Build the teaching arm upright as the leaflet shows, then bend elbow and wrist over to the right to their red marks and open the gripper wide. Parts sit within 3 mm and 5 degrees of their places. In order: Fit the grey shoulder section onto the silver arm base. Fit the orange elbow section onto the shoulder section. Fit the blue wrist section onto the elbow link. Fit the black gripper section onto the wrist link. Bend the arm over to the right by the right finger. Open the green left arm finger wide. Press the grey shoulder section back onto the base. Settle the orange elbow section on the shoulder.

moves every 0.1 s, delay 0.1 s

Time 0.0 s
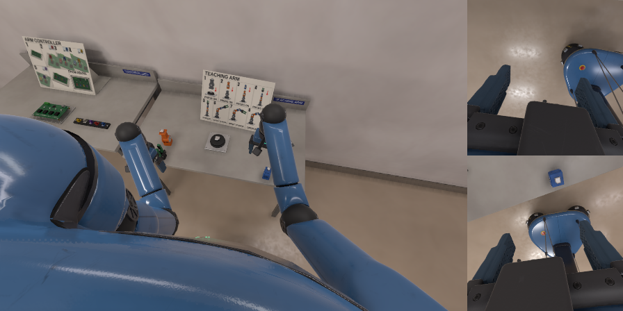C558 R530670354500600500594500465094e544636280 L412686350500600500594500465094e444652282

hold
B500502503
B502506511
B503512521
L498501501 B505519532
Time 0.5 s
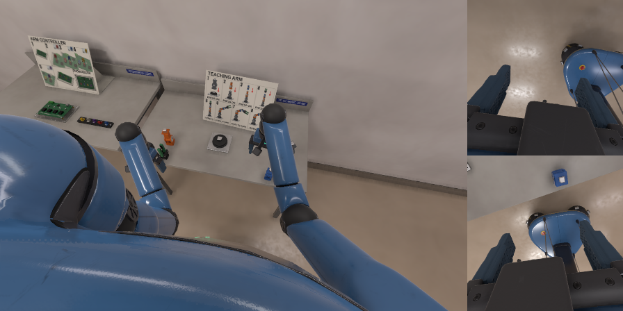C558 R530670355500600501594500465094e543636280 L411686351500600500594500465094e444652282

B506526542
B507531551
B507535559
B508538566
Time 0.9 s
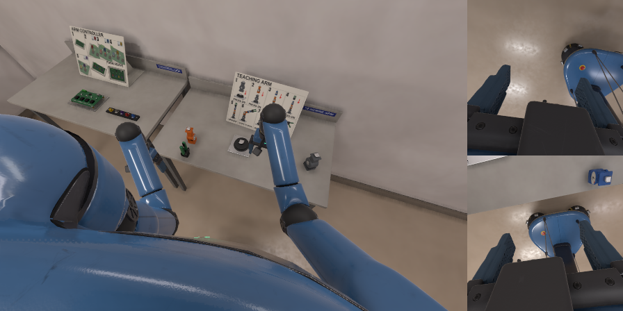C558 R530670354500600500594500465094e546636277 L412686350500600500594500465094e447652281

B508542571
B508544574
R499499499 B508546577
B509546578
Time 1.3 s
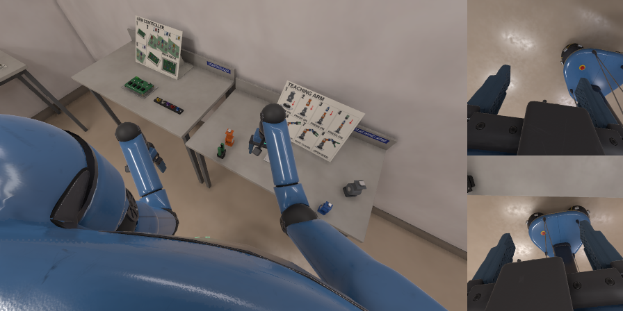C558 R530670354500600500594500465094e546636277 L412686350500600500594500465094e447652282

B509546578
B509544576
B508542572
B508539566
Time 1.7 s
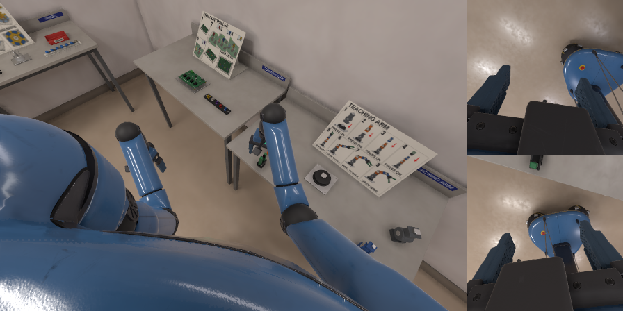C558 R530670354500600500594500465094e547636276 L412686350500600500594500465094e448652281

B507535559
B506530552
B506525543
B505520534
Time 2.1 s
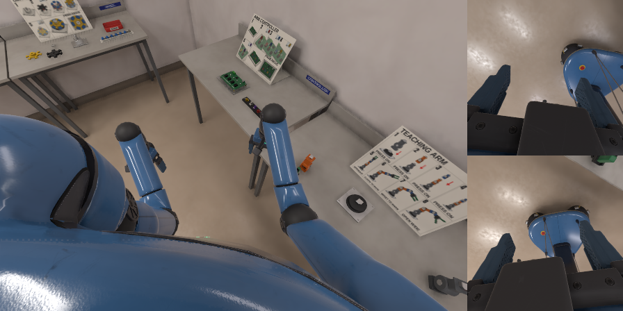C558 R530670354500600500594500465094e546636277 L412686350500600500594500465094e447652281

B503513523
B502507512
hold
hold
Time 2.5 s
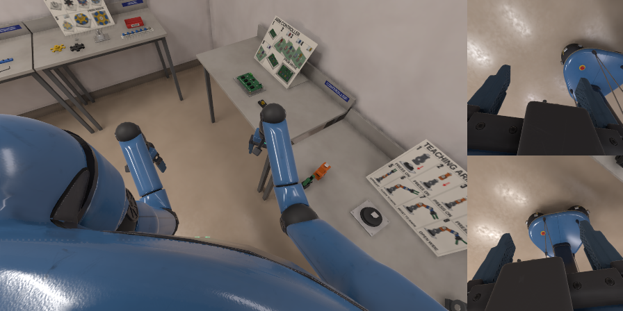C558 R530670354500600500594500465094e545636279 L412686350501600500594500465094e445652281

hold
hold
hold
hold
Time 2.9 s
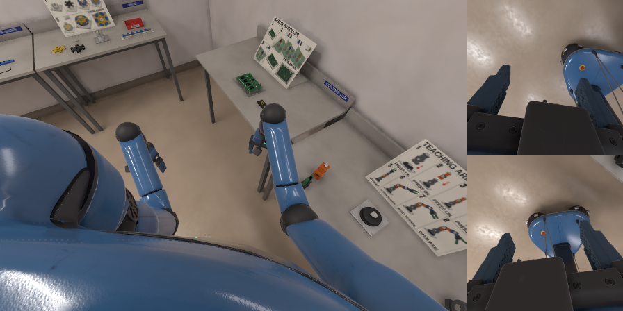C558 R530670354500600500594500465094e543636280 L412686351500600500594500465094e444652282

hold
hold
hold
R505502498501501500474
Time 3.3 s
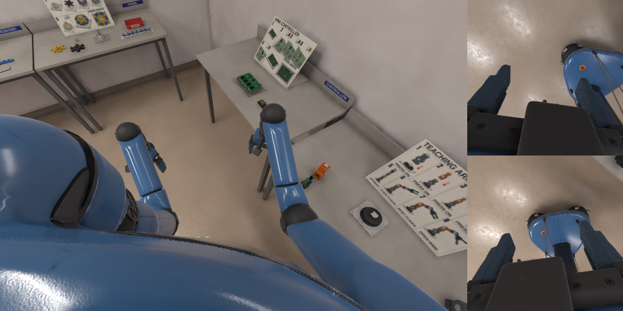C558 R530670354500600500594500465094e544636280 L412686350500600500594500465094e444652282

R511506496502503499500
R520511492503506499500
R530515488504508498500
R541518483505510497500
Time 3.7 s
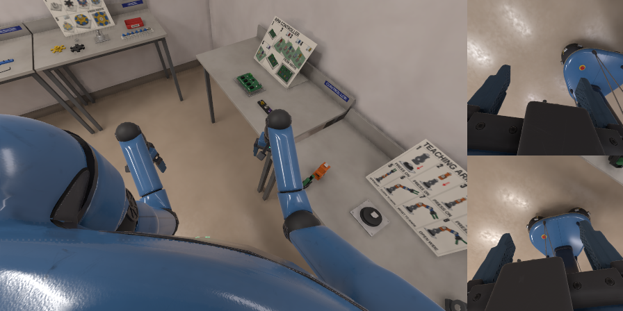C558 R537674352501600504591500459088e546639276 L412686350500600500594500465094e444652282

R548519478506512497500
R551517474506514497500
R552514471505514496500
R552512470504513495500
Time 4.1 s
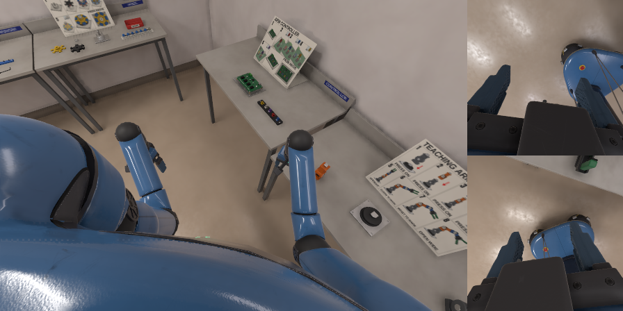C558 R557681342507599511582501442068e552647261 L412686351500600500594500465094e444652282

R551510469504513495500
R552508467503513496500
R553507466502513496500
R553506465501514495500
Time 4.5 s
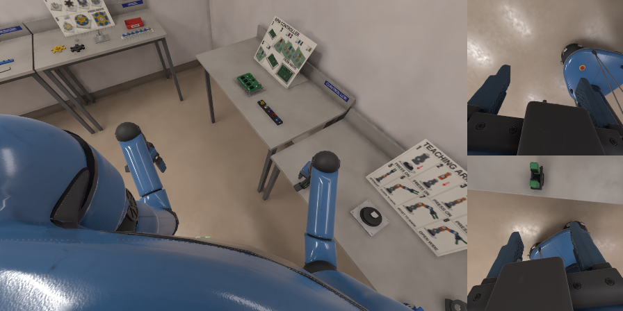C558 R580686327516598514569500427068e557652246 L412686350500600500594500465094e444652282

R552506465501514495500
R551504465500513496500
R550503465499513496500
R550503463499514496500
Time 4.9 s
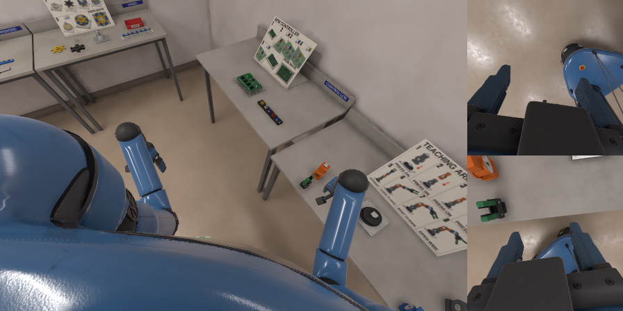C558 R603688312524596511552497415068e557654236 L412686351500600500594500465094e444652282

R549505461499514496500
R546507460498514496500
R545508460498514497500
R545508460498514497500
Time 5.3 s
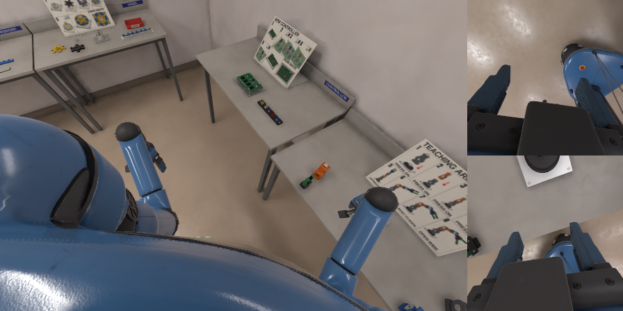C558 R623691294530595504533493406068e557654232 L412686351500600500594500465094e444652282

R546507461498514497500
R547508463498514497500
R548510463498514497500
R548510462499514497500
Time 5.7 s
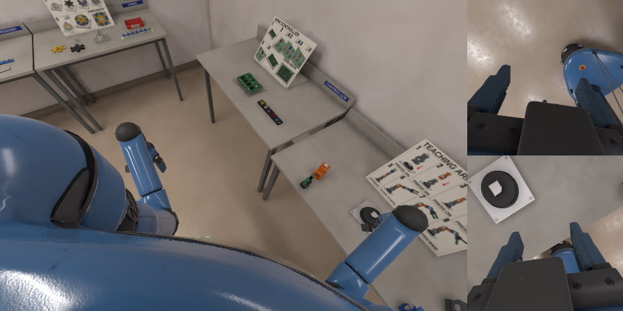C558 R644694277533594495512490401068e561654232 L412686351500600500594500465094e444652282

R549509460499513496500
R547508459499513496500
R546508458500513496500
R548508460500513495500
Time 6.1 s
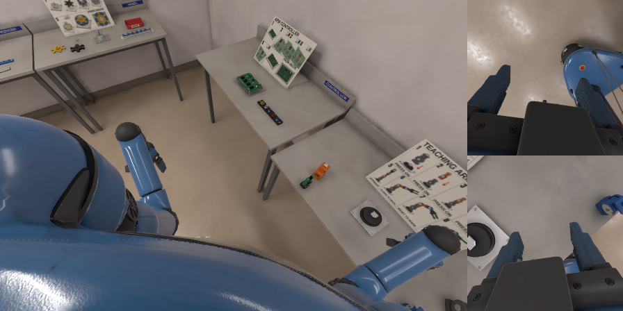C558 R664699259536592487491489401068e569653234 L412686351500600500594500465094e444652282

R550508462500512495500
R550507464500512494500
R548505464501512493500
R547503462502512493500
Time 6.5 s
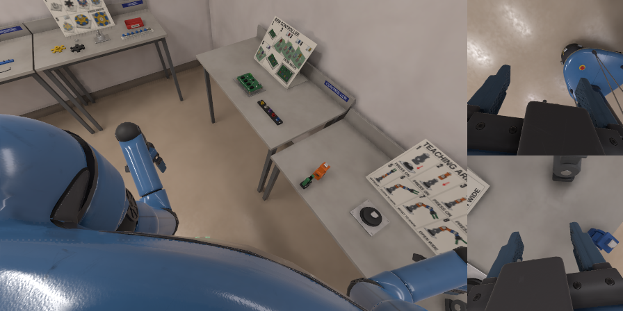C558 R685702242540590480472491404068e582649234 L412686350500600500594500465094e444652282

R545501462502511493500
R538499466502509493500
R529498471501508494500
R520498480501505496500
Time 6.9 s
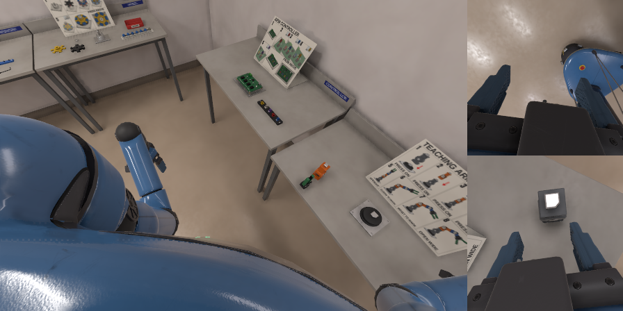C558 R702703226545586476457498410068e596643232 L412686351500600500594500465094e444652282

R512498488501503498500
R506499495
R502499499500500499500
hold
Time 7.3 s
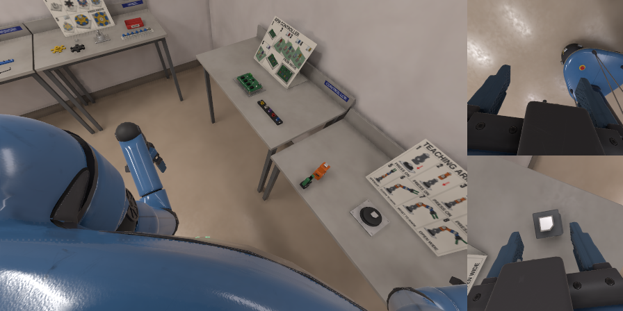C558 R707703221546585475453500412068e601641230 L412686351500600500594500465094e444652282

hold
hold
hold
R501504499
R503508497
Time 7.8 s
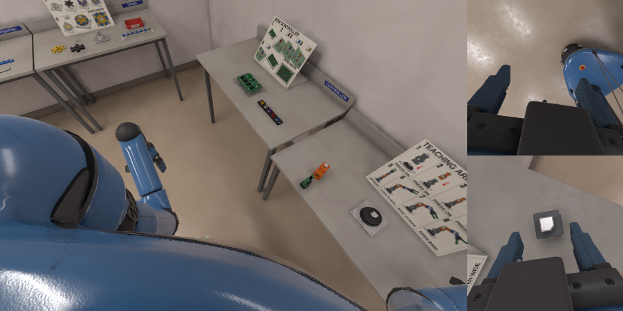C558 R707703221547585475453500412068e601641230 L412686351500600500594500465094e444652282

R507514494500501500500
R510520491
R512524491
R512523492
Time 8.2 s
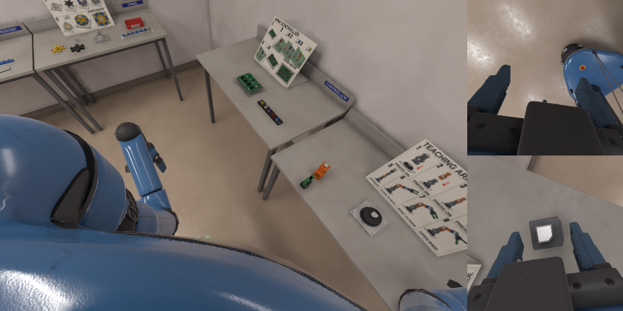C558 R710710218547585475452500412068e606638229 L412686350500600500594500465094e444652282

R509516495
R505509497
R501504498
hold
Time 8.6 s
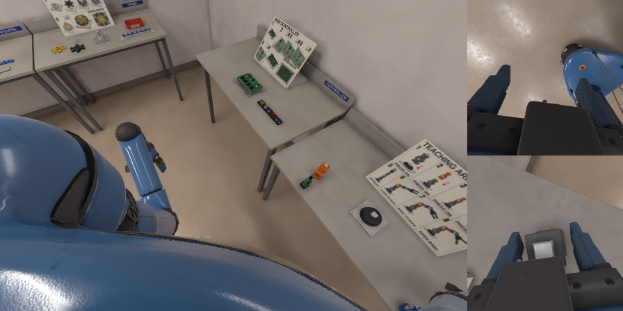C558 R714717216547585475453500412068e616629228 L412686351500600500594500465094e444652282

R499500500
hold
R501500500500500500460
R500500500500500500460
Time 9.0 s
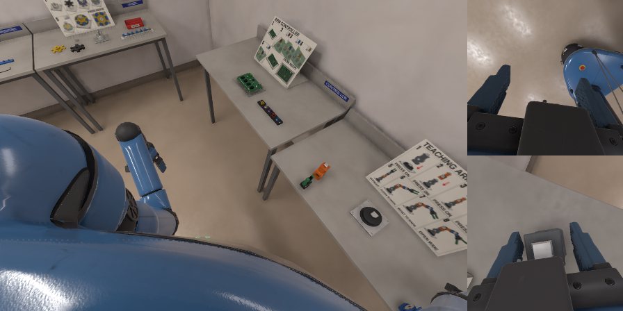C558 R714717216547585475452500412068e616629228 L412686351500600500594500465094e444652282

R500499500500500500460
R500499500500500500460
R500500500500500500460
R500500500500500500490
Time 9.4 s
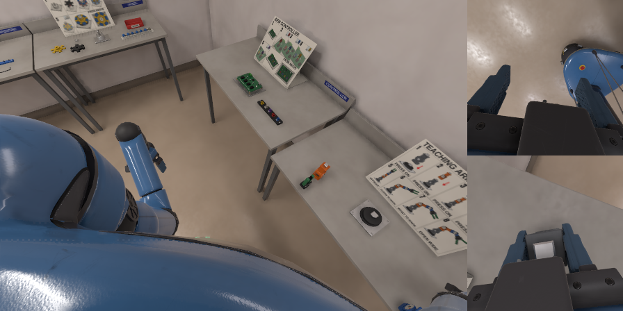C558 R714717216547585475452500412048e616629228 L412686351500600500594500465094e444652282

R500499500500500500490
R500494500500500500490
R499487501
R496479508
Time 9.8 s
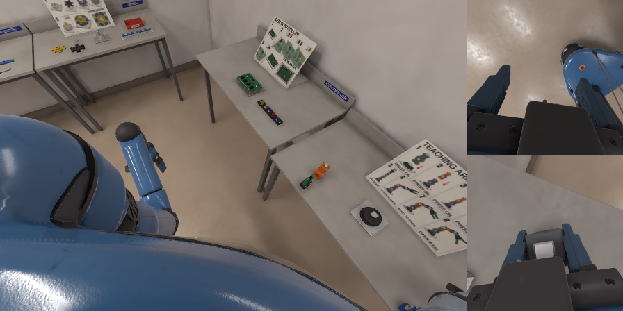C558 R713715216547585475452500412047e615630228 L412686351500600500594500465094e444652282

R493473515
R491478516
R492487512
R496495506
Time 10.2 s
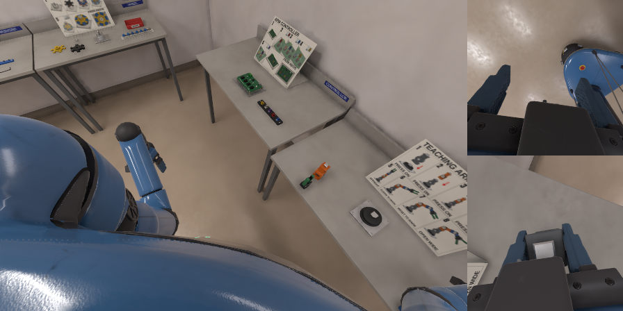C558 R711706221547585475453500412047e607637230 L412686350500600500594500465094e444652282

hold
hold
hold
R498498505500498500500
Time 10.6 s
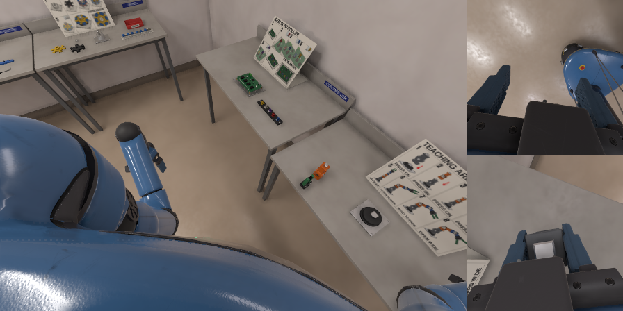C558 R710706222547585475453500412047e605638231 L412686351500600500594500465094e444652282

R496498512500496500500
R492498522500494501500
R487498532500491501500
R481497543500487501500
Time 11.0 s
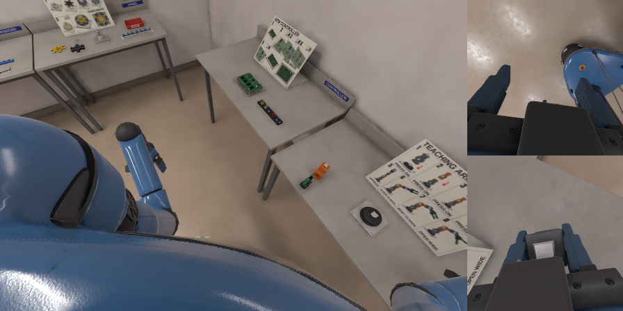C558 R708705230548585478459499409047e603639232 L412686351500600500594500465094e444652282

R477496550500484501500
R473495553500483501500
R470495553500482501500
R470496553500482501500
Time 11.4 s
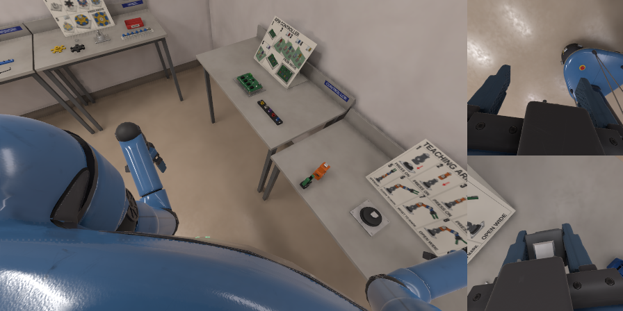C558 R697704251550586490482499402047e592645236 L412686350500600500594500465094e444652282

R471497553500482501500
R473497553500481501500
R473496553501481500500
R472495553501481500500
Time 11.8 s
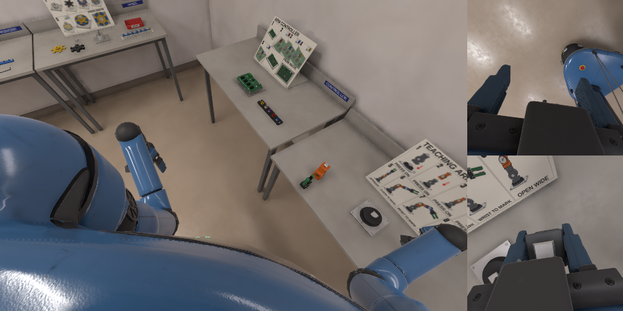C558 R685702275550586504510498401047e584648239 L412686351500600500594500465094e444652282

R471494553501481500500
R472495551501482499500
R474497548501483499500
R478499540501486499500
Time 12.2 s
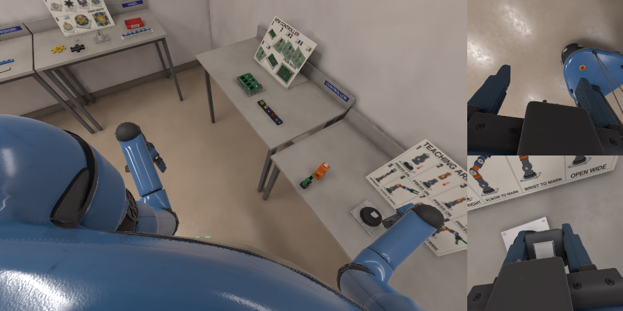C558 R673700298548586518537499407047e578649242 L412686350500600500594500465094e444652282

R483502530501490499500
R490506516501494499500
R496508505
R499506500
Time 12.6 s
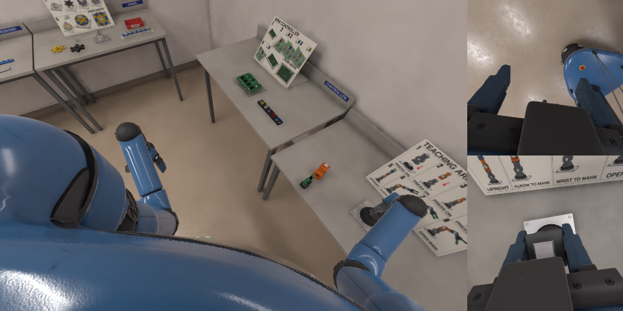C558 R667702308547585525549499413047e577649244 L412686350500600500594500465094e444652282

hold
hold
hold
R498499497499500501500
R497500495
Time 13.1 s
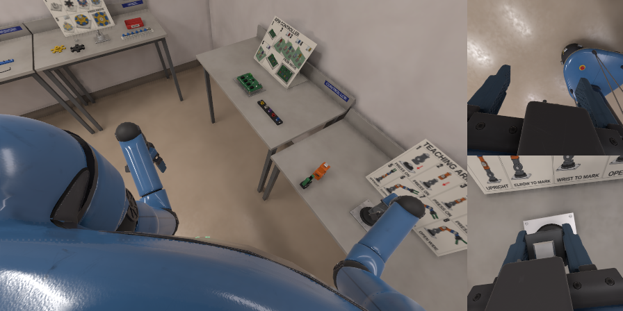C558 R666703308546585525549499413047e576649244 L412686350500600500594500465094e444652282

R498502495
R499504497
R499507499
R499510499
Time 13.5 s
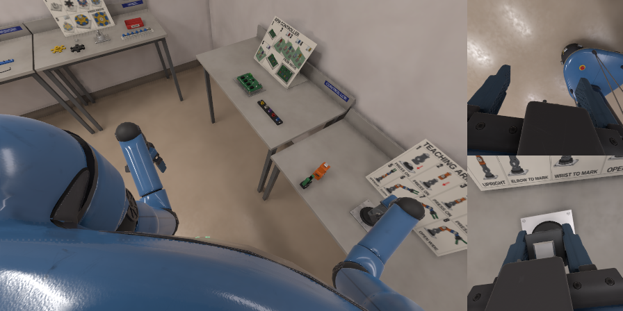C558 R666705307546585525549499413047e576650244 L412686351500600500594500465094e444652282

R499510499
R499513499
R499516499
R500518499
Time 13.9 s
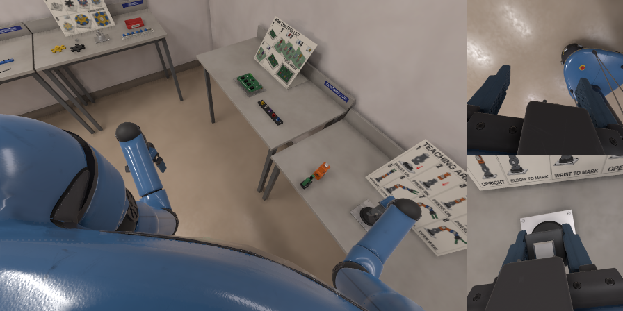C558 R667706308547584525549499413047e577650245 L413686351500600500594500465094e446652282

hold
hold
R501514499
R501510499
